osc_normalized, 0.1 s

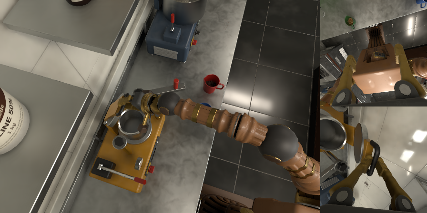R 741 -298 1455, 82 1 -58, 58 0 82, 8. L 298 -24 1559, 0 0 -100, 0 -100 0, 100. Camera 505 -67 2161, 14 -34 -93, -95 -31 -3

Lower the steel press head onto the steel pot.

[0.000, 0.000, 0.000, 0.000, 0.000, 0.000, 1.00, 0.000, 0.000, 0.000, 0.000, 0.000, 0.000, -1.00]
